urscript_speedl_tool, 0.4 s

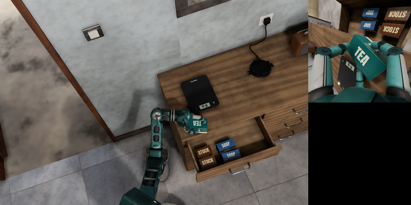R 18 1709 697, 70 71 -5, -71 71 5, 62, tips 0 -36 152, 36 21 153, -36 21 153. Camera 2588, -12 89 44, 99 13 0

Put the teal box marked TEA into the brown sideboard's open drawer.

speedl(in_tool([0.003, -0.077, -0.029, 0.01, -0.01, 0.01]), a=5)
rq_move(173)
set_thumb([0.000, 0.012, -0.001])
set_index([-0.008, -0.003, 0.000])
set_middle([0.007, -0.005, -0.002])
